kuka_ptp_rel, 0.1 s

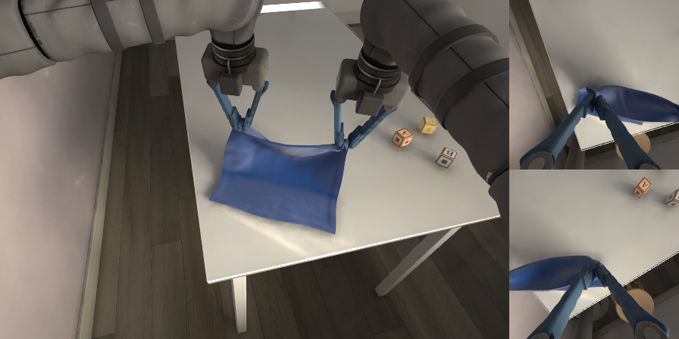R joints 74 9 -65 50 93 -105 57, 723 -82 906, 17 5 -98, 21 -98 -2, 7. L joints 76 20 -76 68 100 -106 92, 681 121 906, 18 2 -98, 21 -98 1, 4. Camera 272 -82 1290, 60 25 -76, 41 -91 2

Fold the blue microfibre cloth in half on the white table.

R: PTP_REL {A1 -0.63, A2 0.28, A3 -0.26, A4 1.00, A5 -1.17, A6 1.28, A7 1.11}
R: GRIP(6.4)
L: PTP_REL {A1 -0.64, A2 0.18, A3 0.25, A4 -0.21, A5 -1.60, A6 1.40, A7 -1.99}
L: GRIP(0.0)
